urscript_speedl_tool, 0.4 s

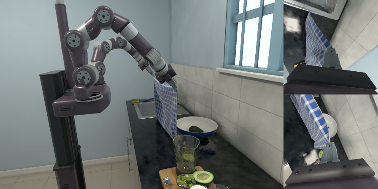R 167 189 942, 53 73 43, 84 -52 -13, 2. L 80 188 1568, 61 77 -18, 78 -55 30, 2. Camera 1513, -1 24 97, 100 6 0

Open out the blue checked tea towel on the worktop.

speedl(in_tool([-0.025, -0.088, 0.000, 0.13, -0.03, -0.01]), a=5) # right
rq_move(255) # right
speedl(in_tool([0.020, -0.090, 0.004, 0.06, -0.01, -0.02]), a=5) # left
rq_move(254) # left
